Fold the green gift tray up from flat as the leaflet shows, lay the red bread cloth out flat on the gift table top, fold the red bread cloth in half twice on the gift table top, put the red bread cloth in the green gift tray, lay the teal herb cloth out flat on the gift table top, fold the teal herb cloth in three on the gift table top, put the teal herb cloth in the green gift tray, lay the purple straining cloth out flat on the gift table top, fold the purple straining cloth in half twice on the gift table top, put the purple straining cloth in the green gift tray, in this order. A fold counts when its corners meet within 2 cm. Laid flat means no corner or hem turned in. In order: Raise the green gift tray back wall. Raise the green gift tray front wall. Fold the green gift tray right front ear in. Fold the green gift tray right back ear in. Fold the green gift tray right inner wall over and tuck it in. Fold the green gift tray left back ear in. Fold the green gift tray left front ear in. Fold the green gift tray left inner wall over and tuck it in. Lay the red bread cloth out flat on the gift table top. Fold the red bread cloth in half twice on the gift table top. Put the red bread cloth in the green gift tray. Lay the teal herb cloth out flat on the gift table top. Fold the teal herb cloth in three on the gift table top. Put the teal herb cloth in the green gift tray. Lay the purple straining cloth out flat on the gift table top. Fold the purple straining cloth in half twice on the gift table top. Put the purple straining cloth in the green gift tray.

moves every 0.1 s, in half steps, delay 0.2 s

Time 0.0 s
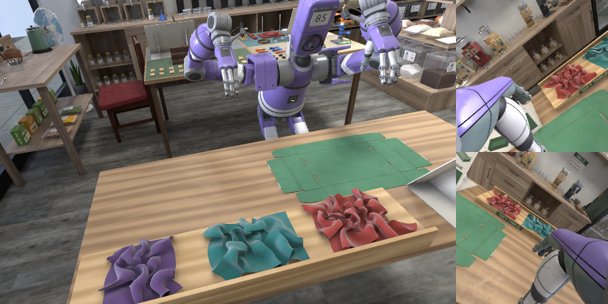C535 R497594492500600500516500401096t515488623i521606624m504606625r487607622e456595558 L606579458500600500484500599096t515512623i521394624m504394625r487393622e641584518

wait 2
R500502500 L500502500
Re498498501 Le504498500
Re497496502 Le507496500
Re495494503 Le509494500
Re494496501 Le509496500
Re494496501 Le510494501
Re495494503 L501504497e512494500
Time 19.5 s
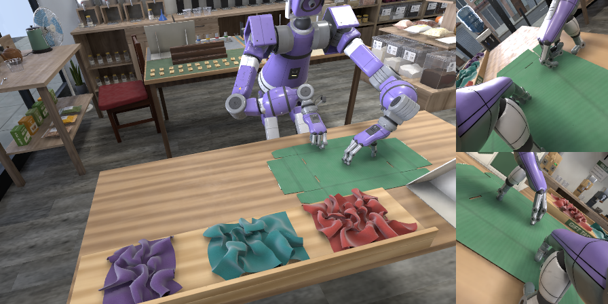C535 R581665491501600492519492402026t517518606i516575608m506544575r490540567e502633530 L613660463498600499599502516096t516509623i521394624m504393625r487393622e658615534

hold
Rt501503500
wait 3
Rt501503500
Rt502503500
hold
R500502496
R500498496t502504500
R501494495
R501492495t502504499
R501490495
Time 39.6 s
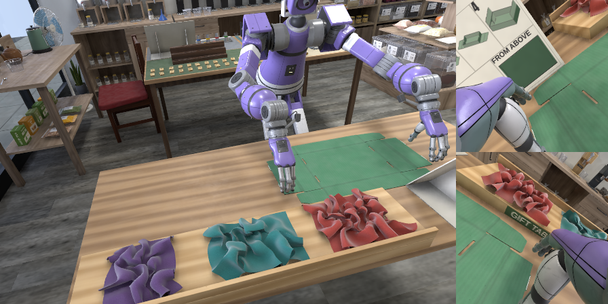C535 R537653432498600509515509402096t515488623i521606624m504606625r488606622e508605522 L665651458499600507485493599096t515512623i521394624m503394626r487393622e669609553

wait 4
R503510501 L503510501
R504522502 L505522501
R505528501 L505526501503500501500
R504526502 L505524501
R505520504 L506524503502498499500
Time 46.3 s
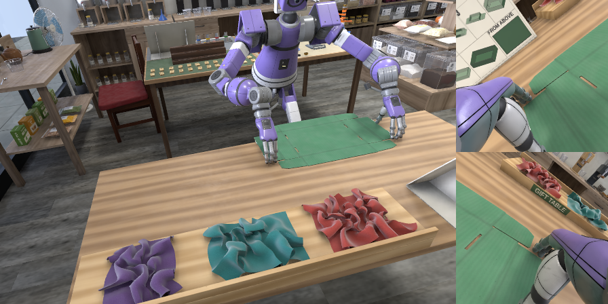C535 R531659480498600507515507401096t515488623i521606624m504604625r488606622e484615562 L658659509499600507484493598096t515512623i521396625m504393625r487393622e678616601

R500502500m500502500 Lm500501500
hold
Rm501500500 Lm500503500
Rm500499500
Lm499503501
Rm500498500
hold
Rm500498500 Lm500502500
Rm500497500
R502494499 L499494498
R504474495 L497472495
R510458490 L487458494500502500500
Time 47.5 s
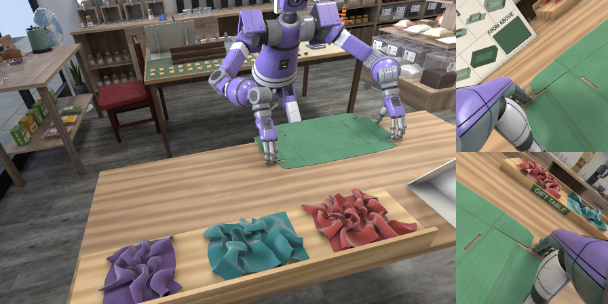C535 R531660480498600507515507401096t515488623i521606624m504608625r488606622e484615562 L658659508499600507483493598096t515512623i521396625m504394625r487393622e678616600

R525462488 L462472501498510501500
R541476488500498500500 L436492513497518499500m500499500
R556486484497498499500m500501500 L426504519497522499500
R560490484 L424504520496522500500
R560492484497498499500 L423504519497522502500
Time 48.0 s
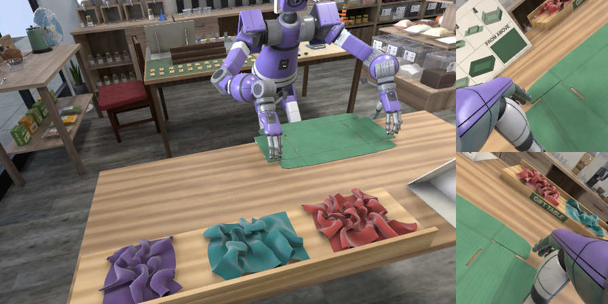C535 R536652478499600507516507402096t515488623i521606624m504606625r488606622e488613558 L650653509499600506490494599096t515512623i521396625m504394625r487393622e677615599

R560494484497498499500 L423506519497522502500
R561494486497498499500 L425506518496522500500
R563492485497498499500 L425504518496520500500
R563490485496498500500 L423504519498522501500e486508487
R561494486496498500500 L425504518498522501500
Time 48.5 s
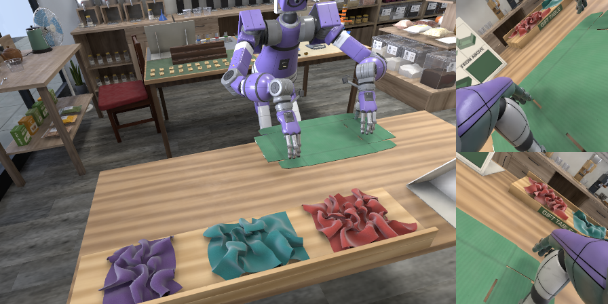C535 R552650474499600505518505402096t515488623i521606624m504607625r488606622e501613553 L630655514500600502510498599096t515512623i521396625m504393625r487393622e674620599

R562494483 L425502518496522500500
R560494484497498499500 L435506516496518500500
R561492486496498498500 L460514511498510501500
R561494486496498498500 L489520504
R563492485e554476490 L500522500
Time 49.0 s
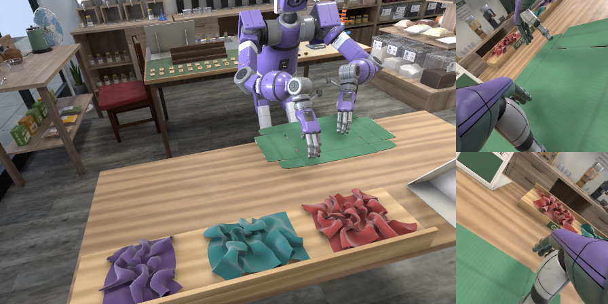C535 R567648469499600503519503402096t515488623i521606624m504607625r488606622e515610548 L612655518500600499528501596096t515512623i521396625m504393625r487393622e669623595

R555494487497498499500 L500518500
R531494494 L498510501
hold
L500502500
hold
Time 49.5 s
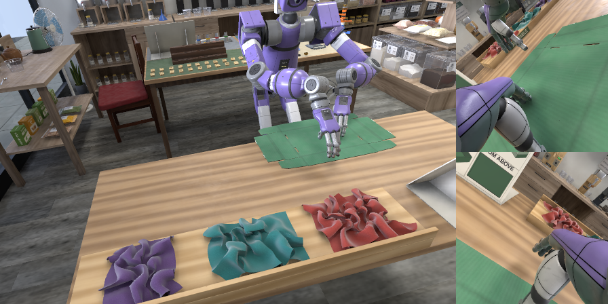C535 R583646466500600501521501402096t515488623i521606624m504607625r488606622e528605546 L609660519500600499530501595096t515512623i521396625m504393625r487393622e668625596

Lm501501500
hold
Lm500501500
Rt505503501i500502499
Rt531521502i501509496m500507499r500503499
Rt556552491i503523487m500525494r498512496
Rt554579471i504529480m500535487r496528486
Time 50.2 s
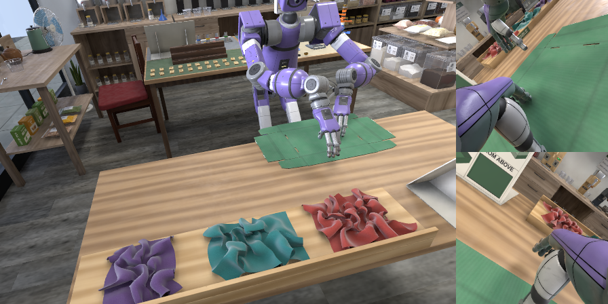C535 R582646466501600500521500402096t516488623i521606624m504607625r488606622e528606546 L609660519500600499530501595096t515512623i521396625m504393625r487393622e668625596

Rt520589454i504526479m500534481r495531480
Rt486570460m500518487r497520485
Ri502508492m500510491r499509492
Rt488512493i501500499
Rt496502500i499483511m501493505r500497502 Lm499502501
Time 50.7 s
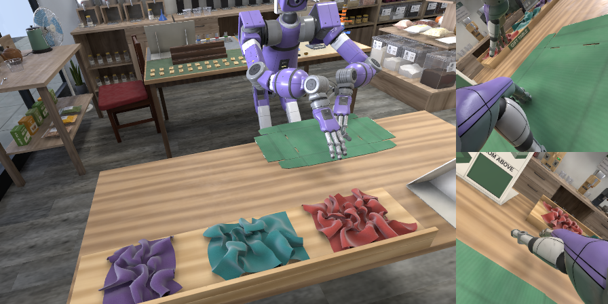C535 R582646466500600500521500402040t573589583i526640600m504647608r483639604e528606546 L609660519500600499530501595096t515512623i521396625m504393625r487393622e668625596

Rt502497502i497458515m501467515r501480512
Rt502497503i497449506m501445511r503456512
Rt505495502i498458496m500450500r503448502
Rt504496502i499480494m500469494r502459492
Ri500492496
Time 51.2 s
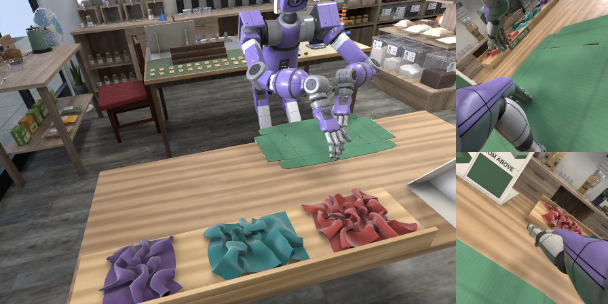C535 R582646466501600500521500402000t560600578i524602613m505618619r484619614e528606546 L608660519500600498530502595096t515512623i521396625m504393625r487393622e668625596

Rm500494497
hold
R500506500
R500516500
R500522500 L500502500500500500500m500502500
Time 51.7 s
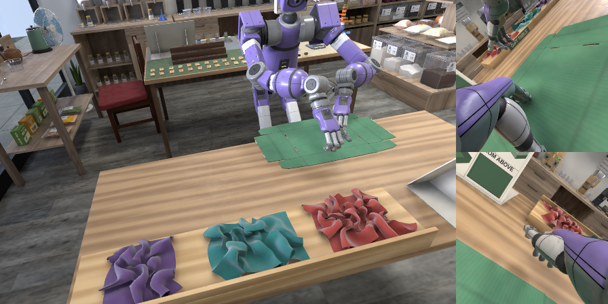C535 R582646466500600500521500402000t564596579i523581605m505585612r486578606e528606546 L609660519500600498530502595096t515512623i521396625m504393625r487393622e668625596

R500524500 L498502501495500499500
R501522502 L499500503492500498500
R500524504 L499498503492500498500m499500500
R499522503 L499500503492500498500m500499500
R498522501 L499500503490500499500t501500500
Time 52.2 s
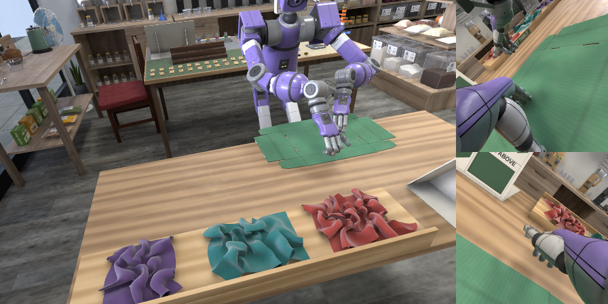C535 R582651466500600500521500402000t564596579i523581605m505584611r486578606e528608547 L608660519500600496531504595096t515512623i521396625m504395625r487393622e668626597

R501522502 L499500503490500499500
R501522502 L499498503490500499500m500499500
R501522502 L499500503492500498500t501500500
R499522503 L499500503492500498500
R498516501 L499500503492500498500
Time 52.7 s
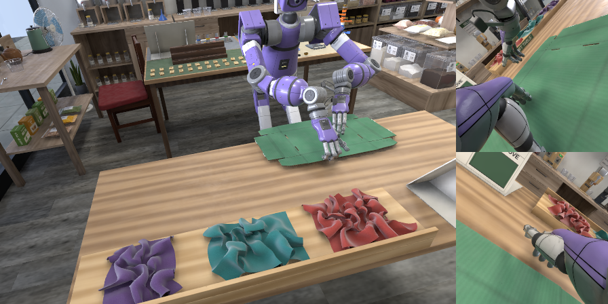C535 R582657467500600501521500402000t564596579i523581605m505584611r486578606e528610548 L608659519502599487531512594096t515512623i521396625m504394625r487393622e669627600

hold
R500502500
hold
hold
hold
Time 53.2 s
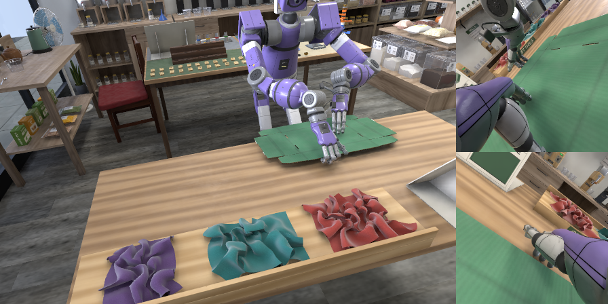C535 R582661467500600500521500402000t564596579i523581605m505584611r486578606e529612549 L608659520504598482531516594096t515512623i521396625m504394626r487393622e669628601

hold
hold
hold
Lt502500500
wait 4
Lt502499500
hold
Lt502498500
hold
Lt502496501
hold
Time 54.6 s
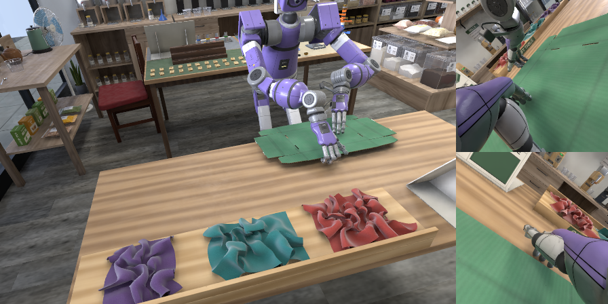C535 R582661467500600500521500402000t564596579i523581605m505584611r486578606e529612549 L608659520504598482531516594096t515512623i521396625m504394626r487393622e669627601

hold
Lt501497501
Lt500497500
hold
hold
hold
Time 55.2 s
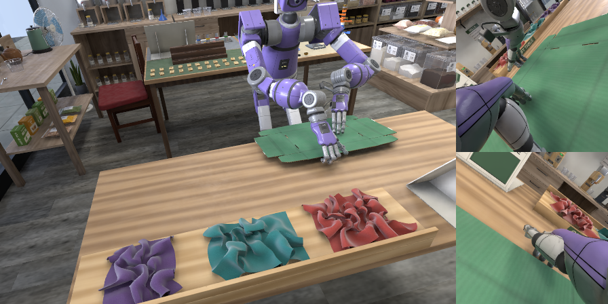C535 R582661467500600500521500402000t564596579i523581605m505584611r486578606e529612549 L608659520504598482531516594096t516510623i521396625m504394626r487393622e669628601

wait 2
R500504500 L500502500497500499500
R502506499 L500502500496500500500t499499501
R502508499 L500502500496500500500
R501506497 L500502500495500499500
hold
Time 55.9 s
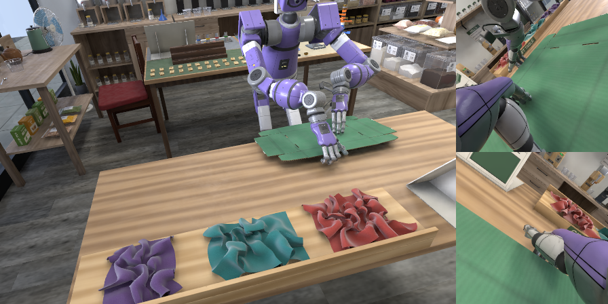C535 R582661467500600500521500402000t564596579i523581605m505584611r486578606e529612549 L608659520504598481531517594096t516509623i521396625m504394626r487393622e669628602

R500502500
hold
hold
Lt499498500
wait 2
R498500501
R497500511 Lt498499500
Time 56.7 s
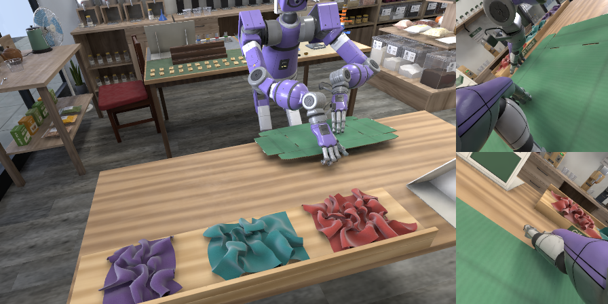C535 R582662467501600500521500402000t564596579i523581605m505584611r486578606e529612549 L608659520505598479531519593096t516509623i521396625m504393625r487393622e669628602

R495500524
R495500528
R495500528
R498502517
R499502505
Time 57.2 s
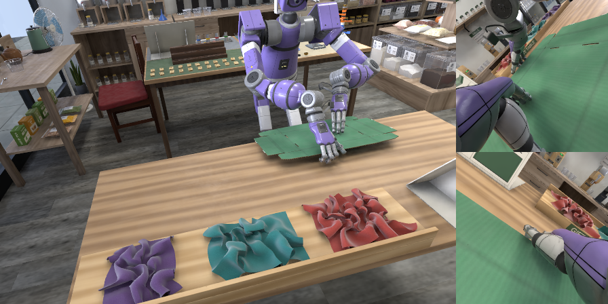C535 R581662471500600500521500402000t564596579i523581605m505584611r486578606e525615550 L608659520505598479531519593096t516509623i521396625m504393625r487393622e669628602

hold
hold
hold
L503506498504500502500
R500500500t500500501 L502506496509500504500
L503506494513500502500
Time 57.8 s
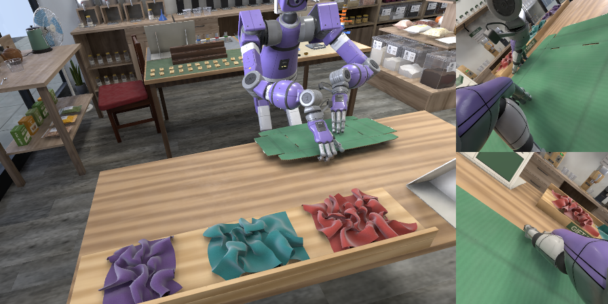C535 R581662473501600500521500402000t564596579i523581605m505584611r486578606e523616551 L608659520504598480531518593096t515509623i521396625m504393625r487393622e669628602

R500500500 L503506494513502502500
R500498500 L502506496514500504500
Rr501500500 L502508496515500503500t500499500
L502510496517500502500t501503500
R500496500498500501500r501499500 L503512498517500502500
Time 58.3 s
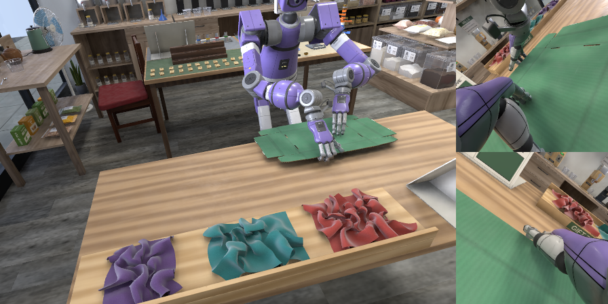C535 R581662473500600501521501402000t564596580i523581605m505584611r486579606e523616551 L608659519501599490531509595096t514508623i521396625m504394625r487393622e669627599

Ri499499499 L503514498514500501500t501503500
L502516499512500500500
Lt500501500m500498501
Ri500499499r500498499 L503516501507498500500m500497501
hold
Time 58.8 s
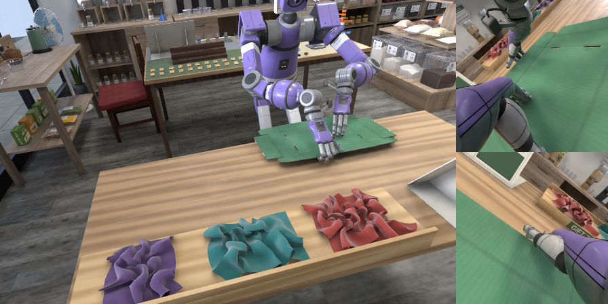C535 R581662474500600501521501402000t564596580i523581605m505584611r487579606e523616551 L608659519499600497531503595096t515512623i521396625m504395625r487393622e668625596

Lm499496501
R500496500
R500490504 Lm499495501
R500482512
R500478516 Lm499494501
R498480517r500498499
